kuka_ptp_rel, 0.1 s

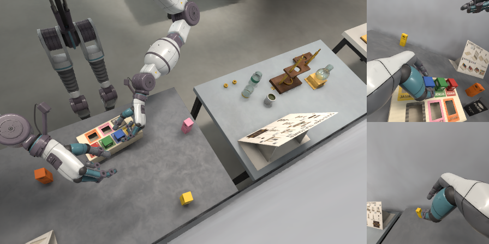R joints 109 54 -116 111 10 -17 140, 734 -82 357, 17 76 -62, 98 -7 19, 24, tips 22 27 153, 22 88 155, 8 55 93. L joints 29 49 -58 118 2 -26 112, 537 17 93, 12 -83 -55, -99 -14 0, 29, tips 23 -25 153, 22 -92 155, 9 -55 83. Torso joints 550. Base. Camera 978 -81 1049, -34 35 -88, 49 86 15

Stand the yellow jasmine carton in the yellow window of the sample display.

R: GRIP(23.5)
L: PTP_REL {A1 0.38, A2 0.42, A3 0.07, A4 1.05, A5 0.66, A6 -0.83, A7 -0.13}
L: GRIP(42.6)
L: SET_thumb({thumb_x -0.2, thumb_y 2.2, thumb_z 0.0})
L: SET_index({index_x 0.1, index_y -2.3, index_z 0.0})
L: SET_middle({middle_x 0.0, middle_y 0.4, middle_z 2.5})
